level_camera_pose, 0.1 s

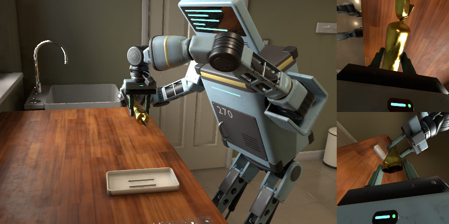R -125 348 1242, 26 0 -97, -37 -93 -10, 54. L -94 345 1129, -1 100 0, -97 -1 -26, 45. Camera 495, 1 29 96, 100 -4 0
R469587560526500403463407490054 L477586532499600500403499474045

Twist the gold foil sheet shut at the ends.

R469587560526500403463407490049 L477586532499600500403499474040
